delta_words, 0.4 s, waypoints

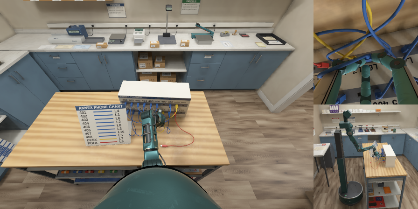R 13 739 513, 4 67 74, -71 -51 49, 14, tips 0 -9 153, 18 10 155, -14 8 153. Base. Head 0 50. Camera 828, 0 77 64, 100 0 0

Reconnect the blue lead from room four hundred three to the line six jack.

R left 4 down 11 away 10 close 13t500508496i487492494m499500500 B500500500 E502500
